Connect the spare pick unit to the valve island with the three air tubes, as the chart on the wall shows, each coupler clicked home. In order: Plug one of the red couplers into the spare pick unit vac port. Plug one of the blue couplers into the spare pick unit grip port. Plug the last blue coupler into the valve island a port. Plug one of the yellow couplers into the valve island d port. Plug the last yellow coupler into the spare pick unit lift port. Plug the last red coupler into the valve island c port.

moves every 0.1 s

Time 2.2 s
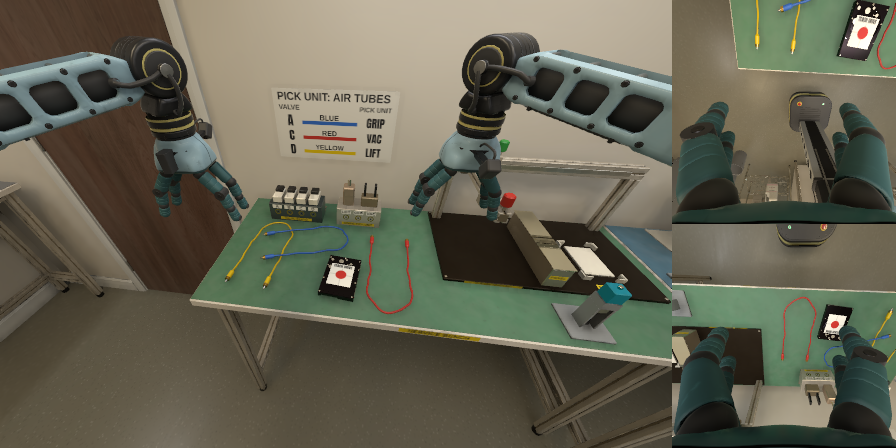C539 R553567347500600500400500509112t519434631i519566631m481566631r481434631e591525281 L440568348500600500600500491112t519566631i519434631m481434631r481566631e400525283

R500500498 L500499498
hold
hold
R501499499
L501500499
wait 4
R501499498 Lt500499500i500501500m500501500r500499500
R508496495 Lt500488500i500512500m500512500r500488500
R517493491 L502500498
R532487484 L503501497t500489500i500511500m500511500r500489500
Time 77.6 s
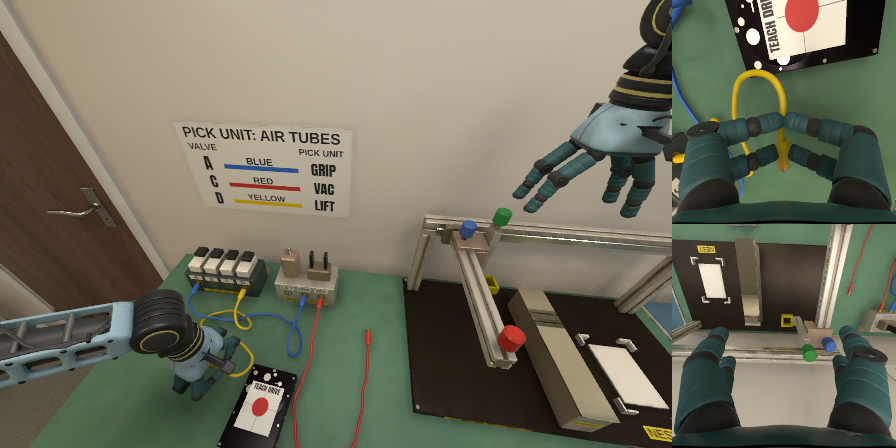C539 R589553331500600500400500509112t519434631i519566631m481566631r481434631e611526263 L442640308507599510453512412000t519507608i519493608m481488607r481511608e379560262

L548499543503554497500
L543498547503553497500
L538498552503553496500
L534499554503552495500
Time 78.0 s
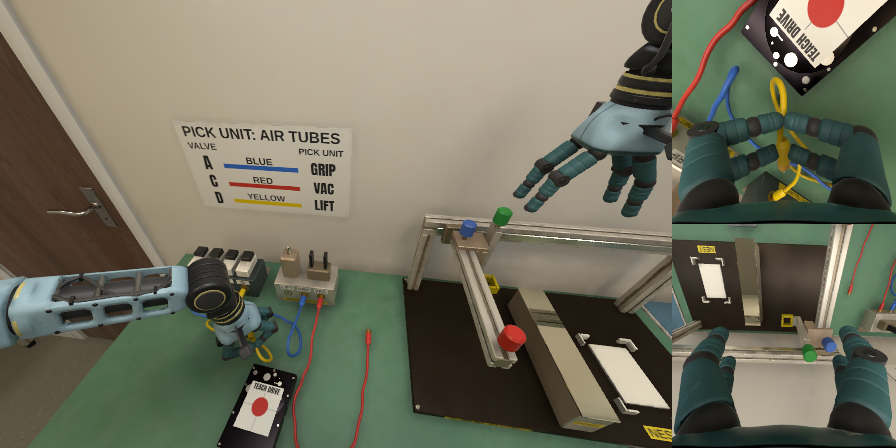C539 R589553331500600500400500509112t519434631i519566631m481566631r481434631e611526263 L457640323515599505412515455000t519507608i519493608m481488607r481511608e388560280

L528501552502549495500
L522504547502543496500
L515512536502532497500
L509520524501521498500e525509518
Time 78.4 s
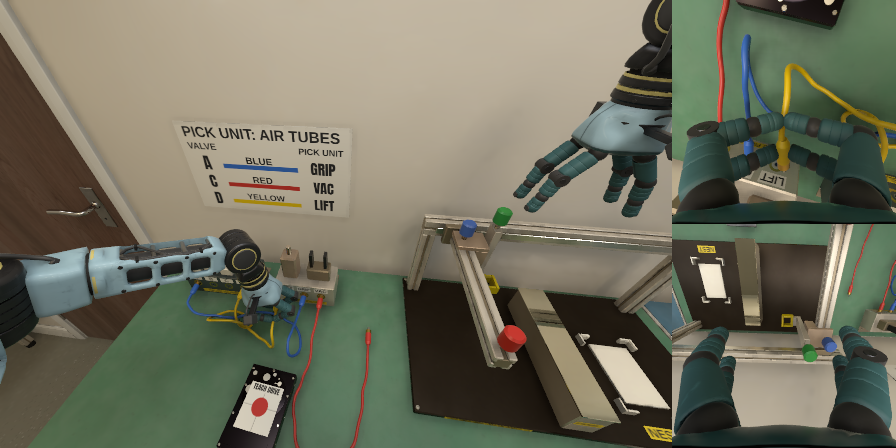C539 R589553331500600500400500509112t519434631i519566631m481566631r481434631e611526263 L466641338520598497402520504000t519507608i519493608m481488608r481511607e400563291

L503523512501511499500
L500520505
L499513501
L499506500
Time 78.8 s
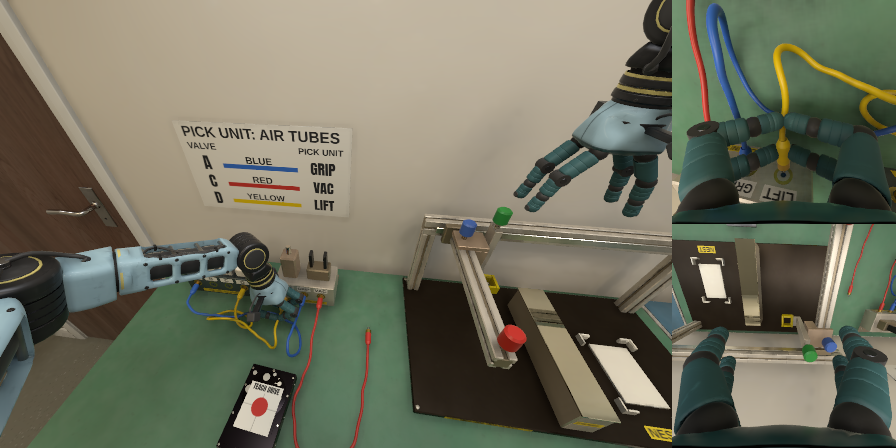C539 R589552331500600500400500509112t519434631i519566631m481566631r481434631e611526263 L467648342520598496403521514000t519507608i519493608m481488608r481511607e404565294

hold
hold
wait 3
L500500500
L500500501
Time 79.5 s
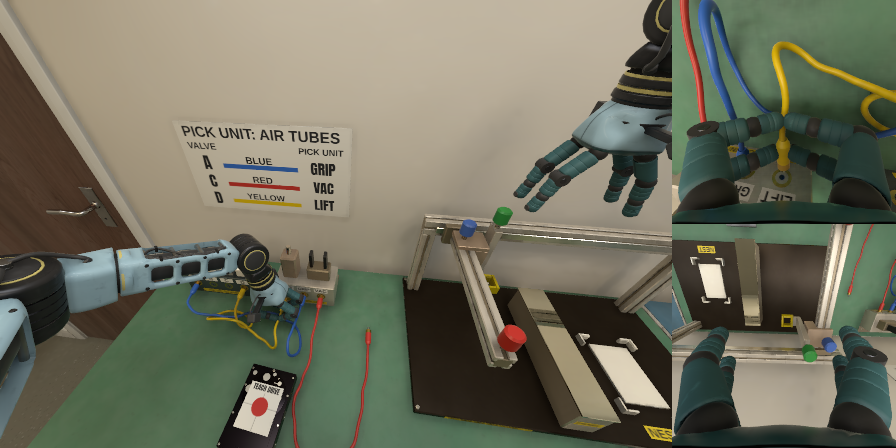C539 R589552331500600500400500509112t519434631i519566631m481566631r481434631e611526263 L467648342520598496403521513000t519507608i519493608m481488608r481511607e404565294

L501500502501500499500
L501500503
L501500504
L501500505
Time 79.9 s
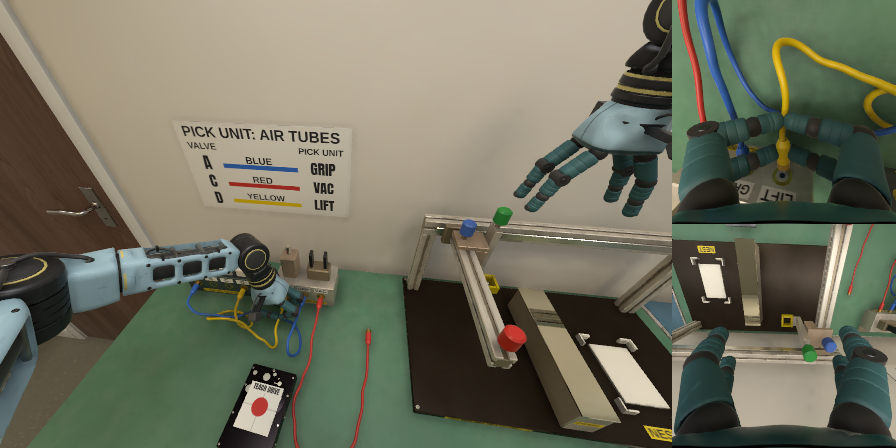C539 R589552331500600500400500509112t519434631i519566631m481566631r481434631e611526263 L467649343521598497403521513000t519507608i519493608m481488608r481511607e405566295

L501499505
L501499505
L501499505
L500500506
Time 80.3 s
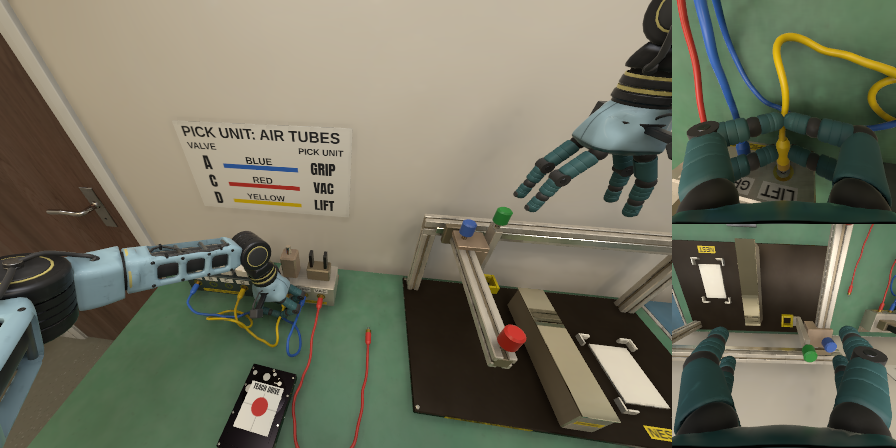C539 R589552331500600500400500509112t519434631i519566631m481566631r481434631e611526263 L467649345521598497403521514000t519507608i519493608m481488608r481511607e406566296

L500500507
L500500508
L501500509
L501500510
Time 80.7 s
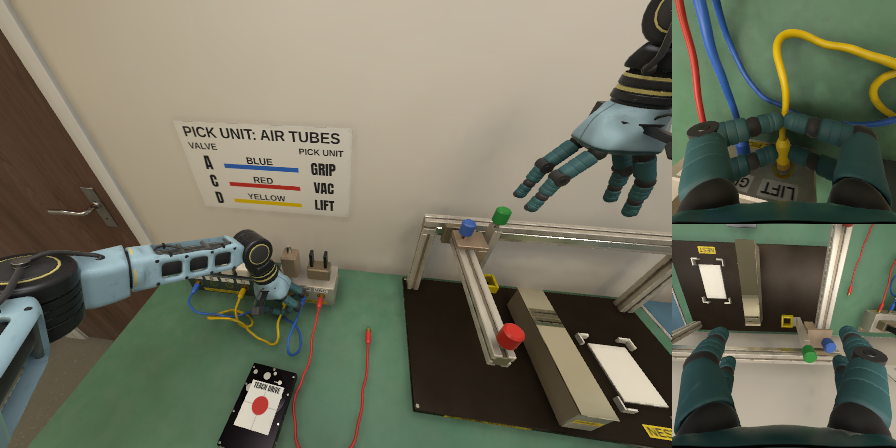C539 R589552332500600500400500509112t519434631i519566631m481566631r481434631e611526264 L468649347521598497403521514000t519507608i519493608m481488608r481511607e408567297

L501500511
L501500511
L501500510
hold
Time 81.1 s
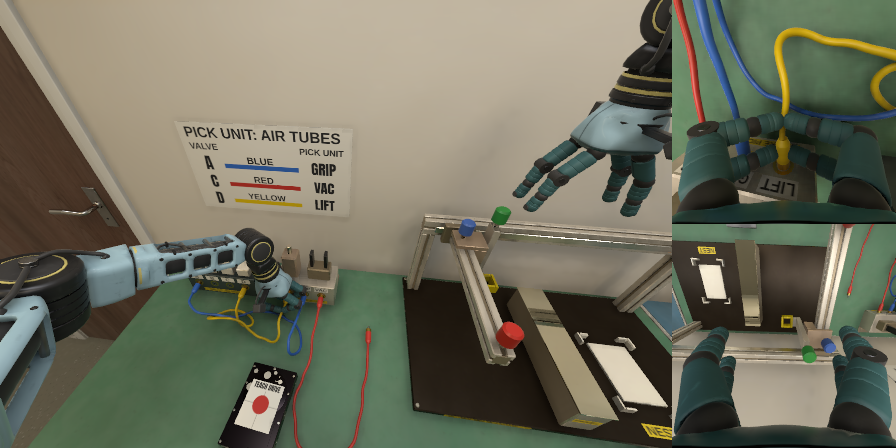C539 R589552332500600500400500509112t519434631i519566631m481566631r481434631e611526265 L468649349521598497403521514000t519507608i519493608m481488608r481511607e409567299

L500501501
hold
hold
hold
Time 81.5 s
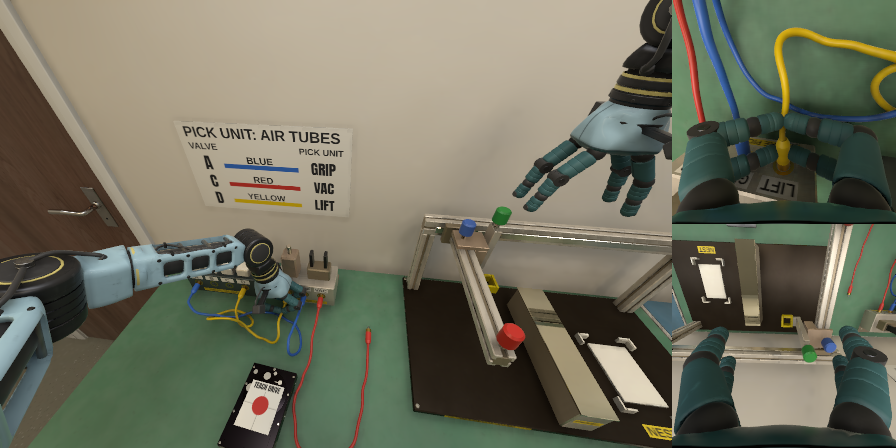C539 R589552332500600500400500509112t519434631i519566631m481566631r481434631e611526264 L468649348521598497403521514000t519507608i519493608m481488608r481511607e408567297

L500500502
hold
L500500501499500500500
L499500498498500501500
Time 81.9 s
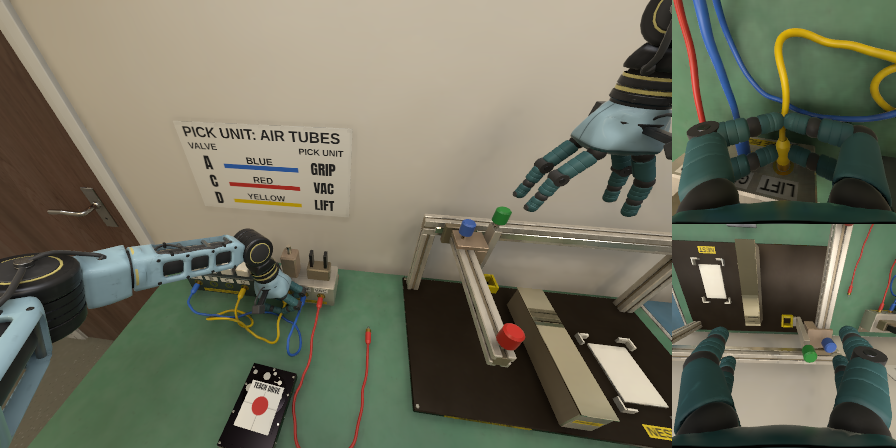C539 R589552332500600500400500509112t519434631i519566631m481566631r481434631e611526264 L468649348521598497403521514000t519507608i519493608m481488608r481511607e408567297

L499500496
L499500496
hold
hold
